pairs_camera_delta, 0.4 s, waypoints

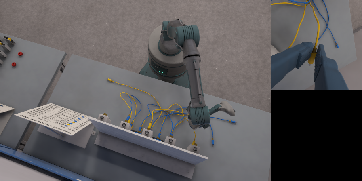R 346 164 1221, 31 24 92, 83 -54 -14, 10. Base. Camera 1437, -5 -37 -93

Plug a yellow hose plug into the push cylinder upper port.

position x=-75 y=-13 z=-33 rotation rx=+0.3 ry=+8.2 rz=+25.0 grip=-5 | base forward=+0 left=+0 turn_left=+0.0
